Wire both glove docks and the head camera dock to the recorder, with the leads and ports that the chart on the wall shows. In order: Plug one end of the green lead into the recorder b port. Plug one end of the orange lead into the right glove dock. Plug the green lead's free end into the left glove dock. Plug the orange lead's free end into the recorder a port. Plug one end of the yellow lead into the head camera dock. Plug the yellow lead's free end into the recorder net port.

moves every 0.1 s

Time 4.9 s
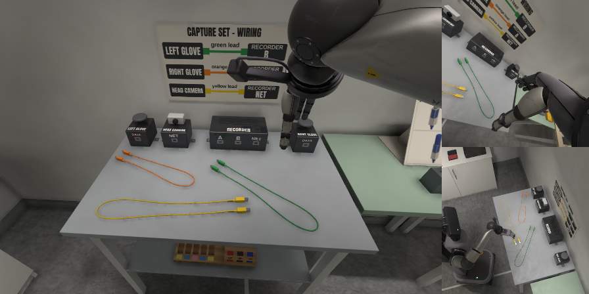C540 R530551327500600500539500592080t513490603i518589604m503589605r489590602e569520247 E523540

R499500500
hold
Ri501500500r500491501
Rm501500500r500464495
Ri502500500m502500500r502446473
Rr502455456
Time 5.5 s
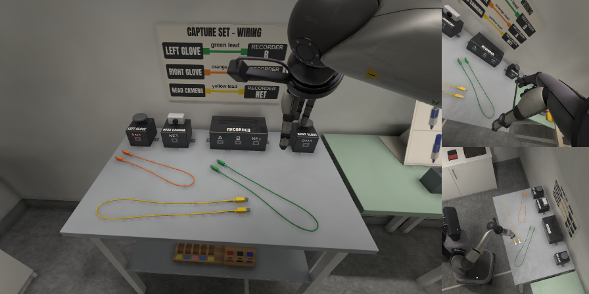C540 R530551327500600500539501592080t513490603i519589604m504589605r489556598e569520247 E523540

Rr502478459
Rr501496477
hold
Rr500500497
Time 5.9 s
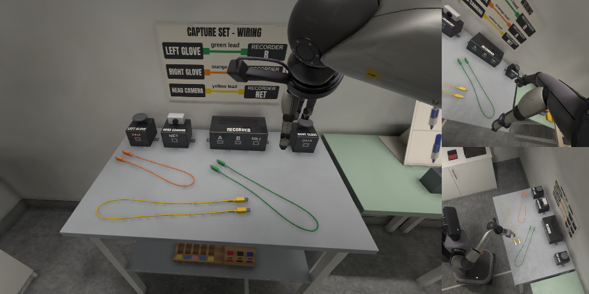C540 R530551327500600500539501592080t513489603i520589604m505589605r492534557e569520247 E523540

B502502504
B506507515
B511515530
B516523544
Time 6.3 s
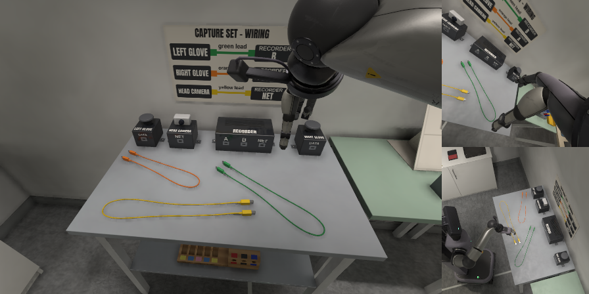C540 R530551327499600500539500592080t513489603i520589604m505589605r491534556e568520248 E523540

B521530557
B524535567
B526539574
B526541576
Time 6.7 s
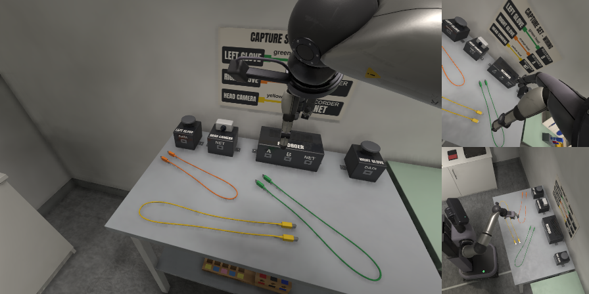C540 R531551328500600500539500592080t513489603i520589604m505589605r491534556e571520249 E523540

R506502503 B527540576
B526537572
B523533565
B519528555
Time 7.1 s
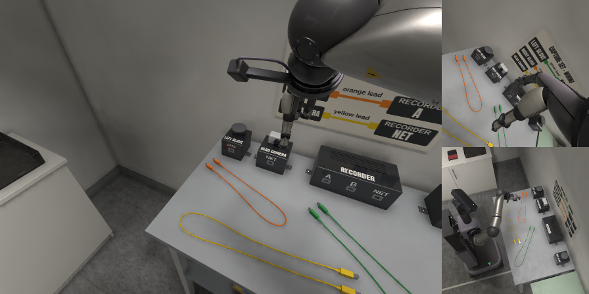C540 R530552327500600499539501592080t513489603i520589604m505589605r491534556e568520246 E523540

B515522543
B511514529
B505506513
hold
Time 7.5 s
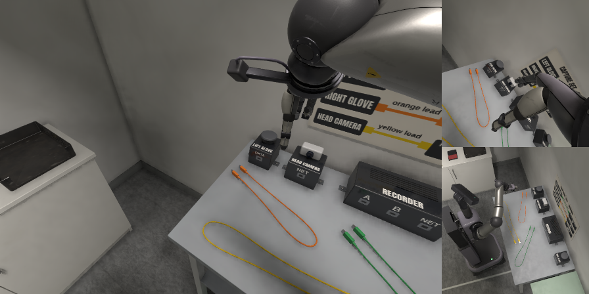C540 R531551327500600499539501592080t513489603i520589604m505589605r491534556e569520246 E523540

hold
hold
hold
hold
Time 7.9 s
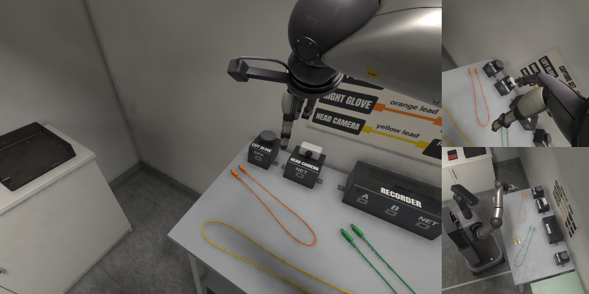C540 R530551327500600500539500592080t513489603i520589604m505589605r491534556e569520247 E523540

hold
hold
E494501
E472505
E440512
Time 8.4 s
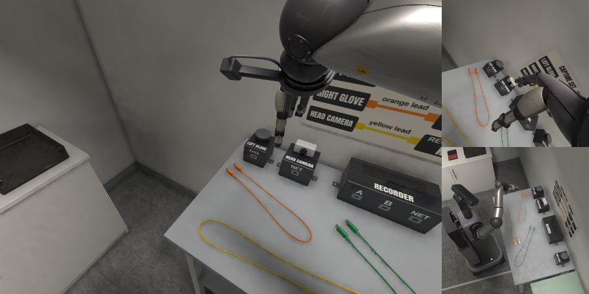C540 R525551329500600500535501594080t513489603i520589604m505589605r491534556e568520251 E520541

E405519
E379524
E367526
E372525
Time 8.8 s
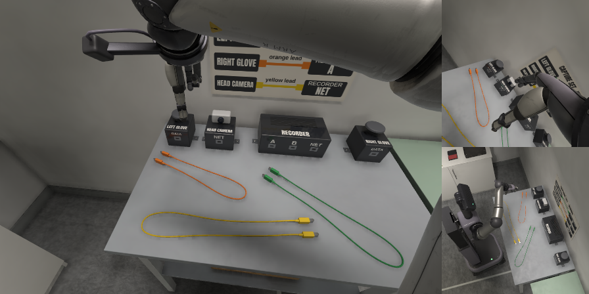C546 R477549331500600499487501599080t513489603i520589604m505589605r491534556e550518281 E492546

E394521
E428514
hold
hold
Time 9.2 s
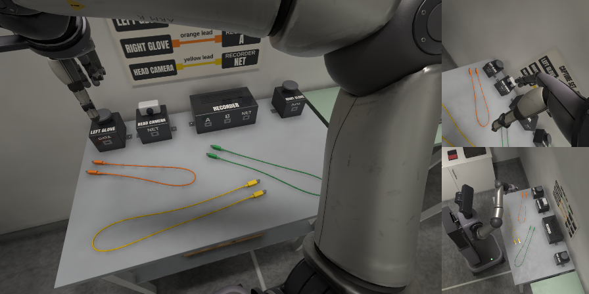C549 R448548320500600499457501591080t513489603i520589604m505589605r491534556e533517295 E474550

hold
hold
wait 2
R505509504499501502500t500502501i500497501m500498500
R511520509498502504500t500510501i500487501m500490500
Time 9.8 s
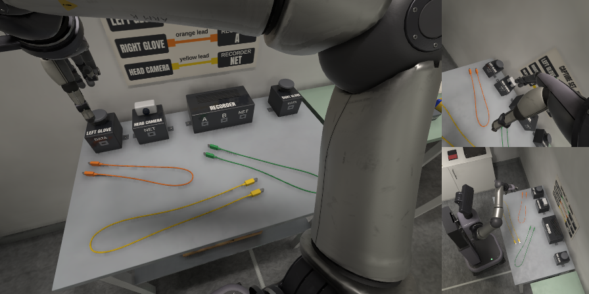C549 R447548319500600499457500590080t513490603i520589604m505589605r491534556e532517296 E474550

R519535516497503505500t500511501i500486501m500488500
R526547522497504506500t500513501i500488500m500488500
R532559527497506507500t500511500i500490500m500488500
R536566531497508509500t500512500i500489500m500488500
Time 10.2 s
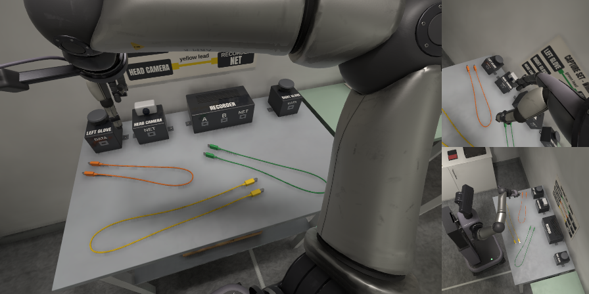C550 R453561325494600497460500592058t513503605i520573606m505575605r491534556e542521300 E474550

R539571532496510509500t500512500i500489500m500488500
R541572533496511510500t500511500i500489500m500488500
R542571534496513510500t500510500i500494500m500492500
R543570534497515510500t500503500i500495500m500495500
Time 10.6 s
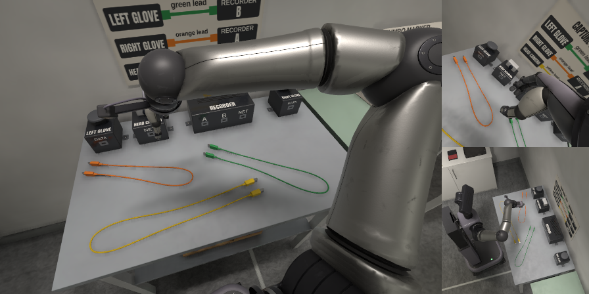C550 R465582336483598494471501596031t513516605i520560606m505561605r491534556e555532306 E474550

R545567535498518510500t500503500m500496500
R546563536498520511500t500502499i500497499m500498499
R549559538499522511500t501512497i500493498m500494498r500500498
R550555540499523511500t500503499i500498499m500498499r501500500
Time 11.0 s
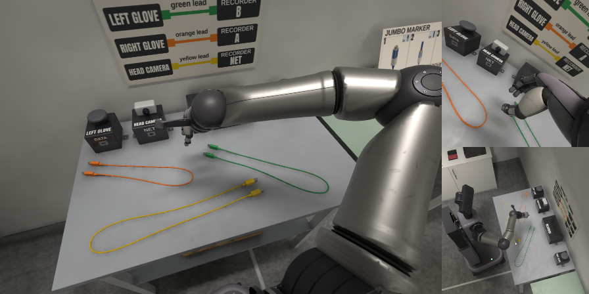C550 R479602347471596496490501600023t513521604i520556605m505557605r491534555e566543308 E474550

R552551542500524510500t500509498i500496499m500496499r500500499
R551548541501525510500t499496501i500504501m500502501r500500501
R546543536501524509500
R538538529502522507500e515528498
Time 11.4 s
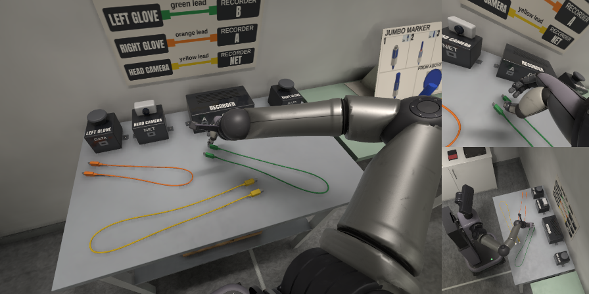C550 R494617360460592505515501599020t513524604i520556605m505556605r492534555e574554307 E474550

R527530521502518506500e508521500
R518523514502513504500
R510515508501508503500
R505509503501505501500
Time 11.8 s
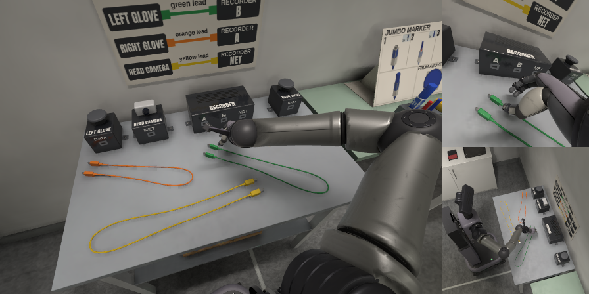C550 R501625366457589513531501595023t512521604i520557605m505557605r492534555e576560307 E474550

R502505501
hold
R499501499500500500500
R499500499
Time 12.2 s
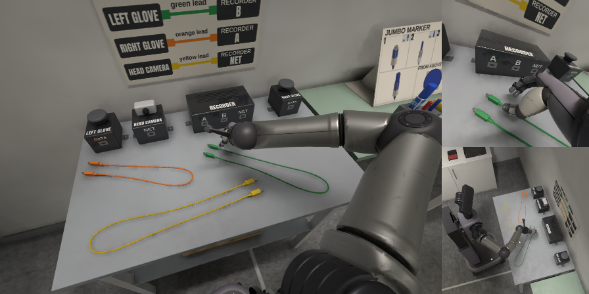C550 R502627366457589514533501594023t512521604i520557605m505557605r492534555e576560307 E474550

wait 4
R499498499
hold
hold
hold
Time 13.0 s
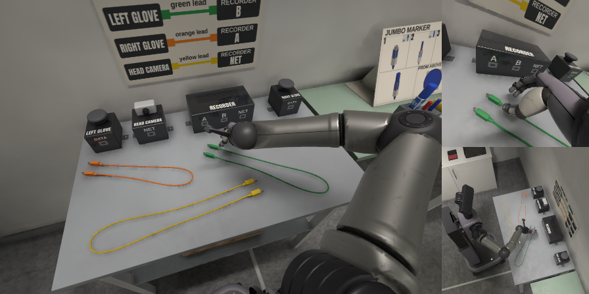C550 R501626366457589514533501594023t512521604i520557605m505557605r492534555e576560307 E474550

hold
R495505501
R492512504
R488519506
R487524507
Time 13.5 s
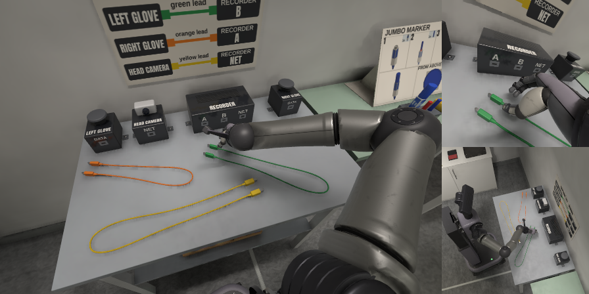C550 R500629367457589514533501594023t512521604i520557605m505557605r492534555e573560309 E474550

R487524506
R490522504
R493517502
R495512501
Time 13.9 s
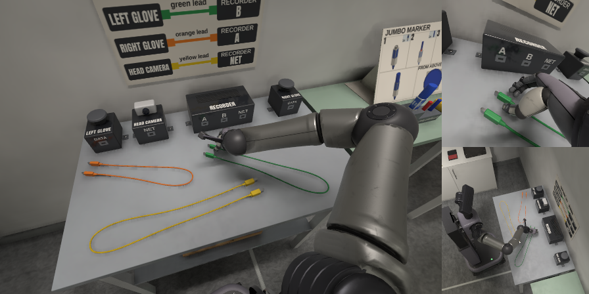C550 R497636369457589514533501595023t512521604i520557605m505557605r492534555e568561313 E474550

R497507500
hold
hold
Rm500501501
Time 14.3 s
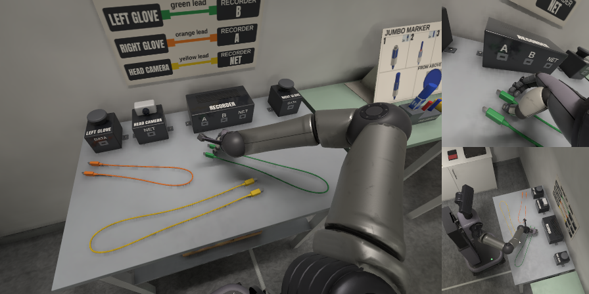C549 R496638369457589515533500595023t512521604i520557605m505557604r492534555e567562314 E474550

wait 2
R499500499t500504500i500496500m500497501
hold
R499499499i500495500m500496500
Rt500503500i500495500m500495500
R500499499t500503500i500495500m500495500
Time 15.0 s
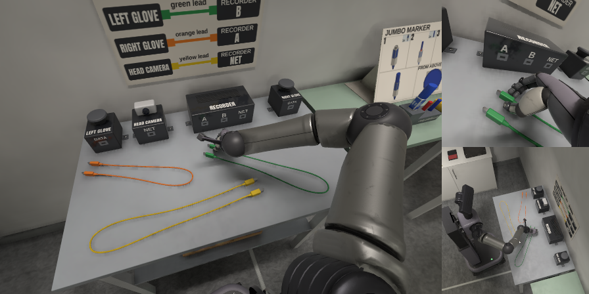C550 R496638369457589514533501594015t512525604i520552605m505553605r492534555e567561314 E474550

R500498499i500495500m500496500
R500496499t500503500i500495500m500495500
R500493499t500503500i500495500m500495500
R500487499t500503500i500495500m500495500
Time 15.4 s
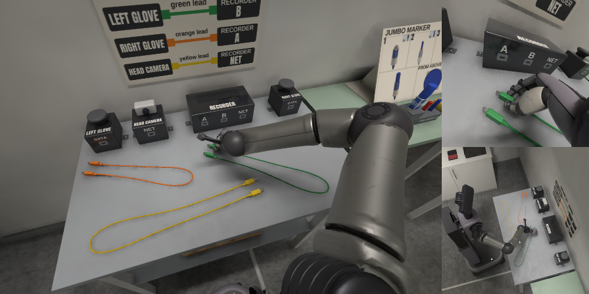C550 R496637369457589514533501594007t512527604i520547606m505548605r492534555e567561314 E474550

R499481499t500502499i500498499m500499499
R499474500t501510497i499496498m500497498r500500499
R499471500t502517494i498494497m499494496r500500497
R499472500t502519493i498492497m499492496
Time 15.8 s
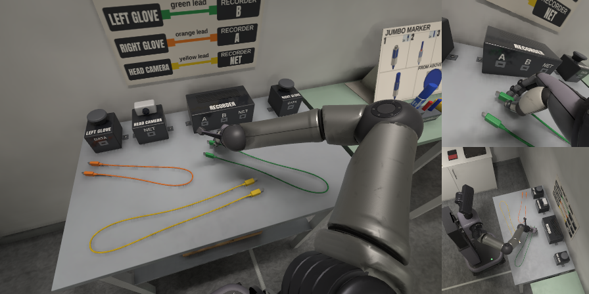C550 R496631369457589514533501594005t512529604i520546605m506547605r492534554e569558312 E474550

R499476499i498491497
R499483499i498491496m500491496r500500498
R500489499r500500498
Rr500500498
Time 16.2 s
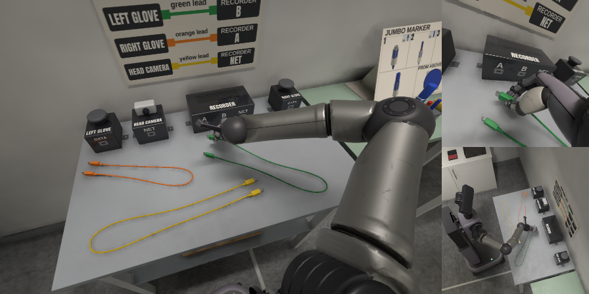C550 R496625369457589514533501594004t512529604i520546605m506547605r492534552e570556311 E474550

hold
Rr500500498
hold
hold
R499497499499505500500t503515495i499492497m498492496r500501498e498501502
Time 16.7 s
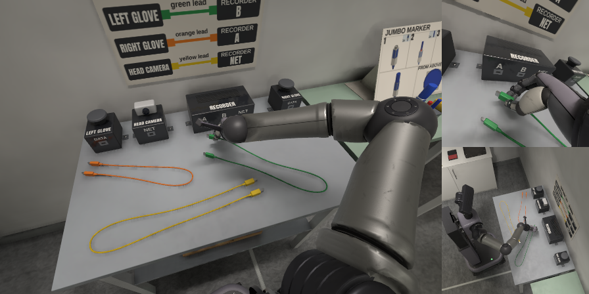C550 R496624369457589514533501594004t512529604i520546605m507547605r492534549e570556311 E474550

R500494499498511500500t502513496i499493498m498493497
R502492500496518501500t502512496i499494498
R505491500494524503500t502511496m499494497r500501499
R509491501491529505500
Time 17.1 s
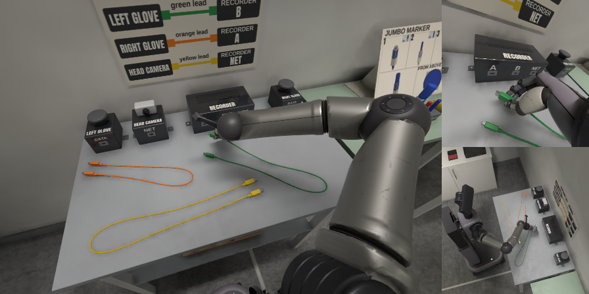C550 R497622369458589518549506587005t513529604i520546605m505547605r492535547e568556312 E474550

R511492501488532507500t502511497m500495497
R513494502486532510500t501511497i498495498
R515496502484531513500
R515498503483529517500i499495498
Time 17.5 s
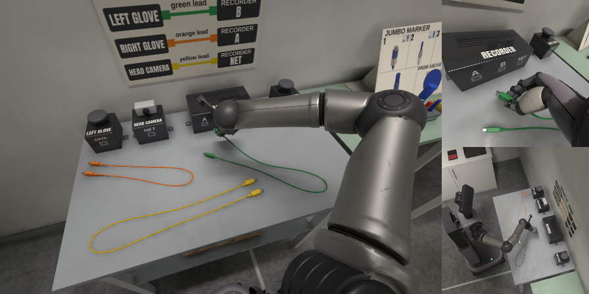C550 R501621370455587519573524564005t513529604i519546605m505547605r492536547e566554312 E474550

R516501503482527520500t501510497
R515503504481524523500
R515505504481522525500
R514507504482519527500
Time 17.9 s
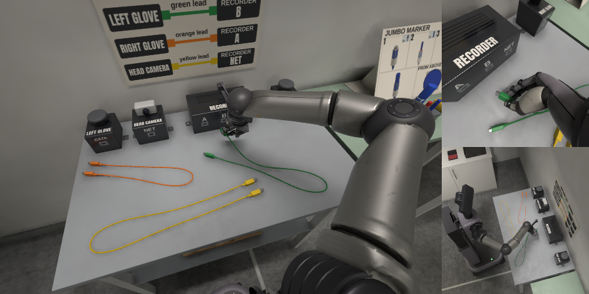C550 R505622371440578517577552536005t513529604i520546605m505547605r492536547e570557311 E474550

R513508504483517529500
R512510504484515531500
R511510505484513533500
R510511507485511534500
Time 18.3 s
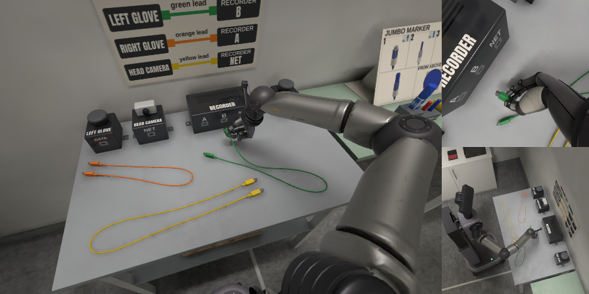C550 R508624373420558515560579513005t513529604i520546605m505547605r492536547e576563308 E474550

R509511509485509535500
R506511511486508535500
R504511513487507535500
R502510514489506532500
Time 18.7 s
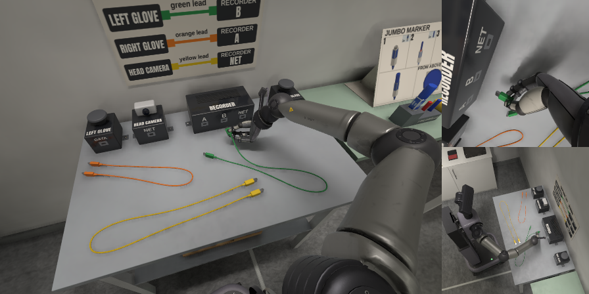C550 R509627376405528516528596496005t513529604i520546605m505547605r492536547e579569306 E474550

R501508514492504527500
R500506513495503520500
R498505512497502513500
R498504510498501507500
